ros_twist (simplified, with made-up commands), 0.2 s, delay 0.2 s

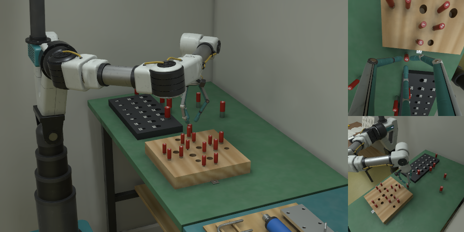R 493 -226 950, 0 0 -100, -91 42 0, 26, tips 0 -19 200, 17 10 200, -17 9 199. Base. Camera -356 -1986 1819, 37 84 -40, 91 -41 0

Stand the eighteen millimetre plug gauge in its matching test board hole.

twist: {linear: {x: 0.001, y: -0.002, z: -0.062}, angular: {x: 0.00, y: 0.00, z: 0.00}}
gripper: {position: 0.026}
thumb: {thumb_x: 0.000, thumb_y: 0.000, thumb_z: 0.000}
index: {index_x: 0.000, index_y: 0.000, index_z: 0.000}
middle: {middle_x: 0.000, middle_y: 0.000, middle_z: 0.000}
cmd_vel: {linear: {x: 0.000, y: 0.000}, angular: {z: 0.00}}
